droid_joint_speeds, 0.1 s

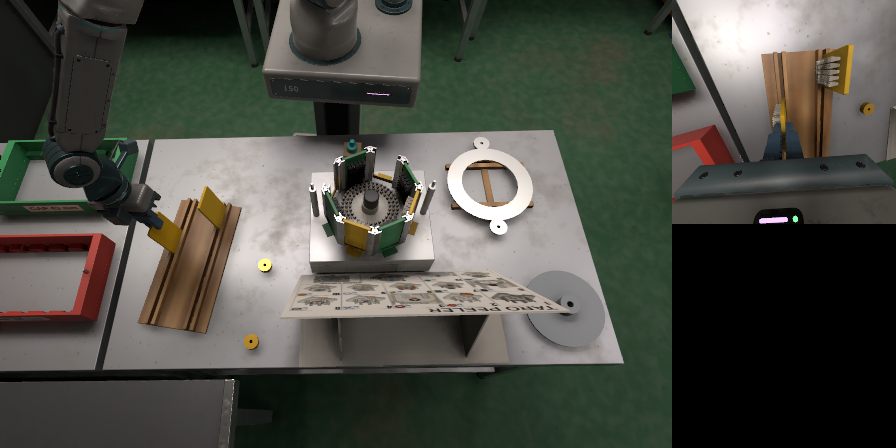R joints 32 50 -7 91 18 45 132, 513 -308 113, 1 15 -99, 4 99 15, 5. Torso joints 596. Base. Camera 826 125 848, -42 -7 -90, -11 99 -3

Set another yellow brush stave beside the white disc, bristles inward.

[-0.01, -0.14, -0.03, 0.01, -0.02, 0.12, 0.02, 1.00, 0.001, 0.000, 0.000, 0.00]
